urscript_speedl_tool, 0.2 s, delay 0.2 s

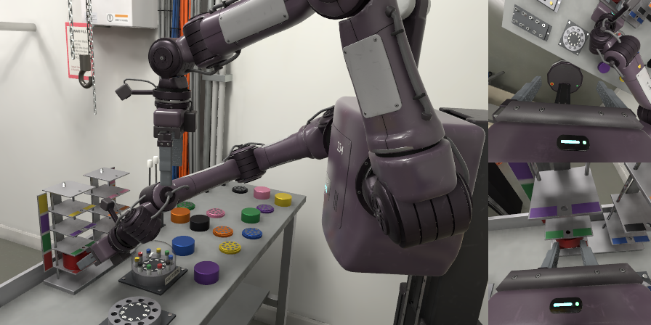R -351 552 926, -70 64 31, 41 0 91, 40. L -124 253 769, 0 100 0, 1 0 100, 110. Base. Camera 1424, 2 29 96, 100 -6 0

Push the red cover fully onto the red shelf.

speedl(in_tool([0.003, -0.001, 0.007, 0.00, 0.00, 0.00]), a=5) # right
rq_move(163) # right
speedl(in_tool([0.000, 0.000, 0.000, 0.00, 0.00, 0.00]), a=5) # left
rq_move(0) # left
set_base([0.000, 0.000, 0.00])
